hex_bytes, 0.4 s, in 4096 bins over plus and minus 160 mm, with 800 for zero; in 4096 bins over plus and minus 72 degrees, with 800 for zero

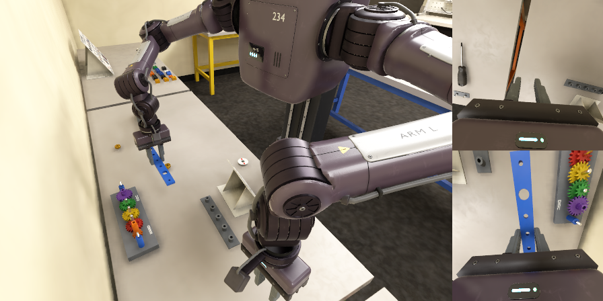R -245 567 703, 0 100 1, -85 0 -53, 27. L 79 488 226, 0 100 0, -60 0 80, 28. Base. Camera 699, 0 60 80, 100 0 0

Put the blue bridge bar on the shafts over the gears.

A87A8C80B806805826FF5800800800800800800BF2800800800
